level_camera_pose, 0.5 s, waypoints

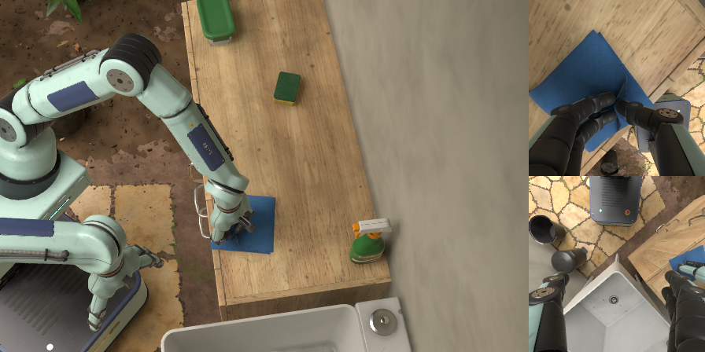R -280 1394 417, 0 100 0, 59 0 81, 152, tips 0 -92 177, 15 90 178, -15 90 178. L -70 1665 663, 0 100 0, -63 0 -77, 0, tips 0 10 172, 15 -12 175, -15 -11 175. Camera 2509, 1 90 44, 100 -1 0
R430849354500600500559500581152t500500500i500500500m500500500 L483916416500600500437500423000t500500500i500500500m500500500

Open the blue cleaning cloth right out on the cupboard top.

L484916417501600502437502423000t500496499i500504499m500504499
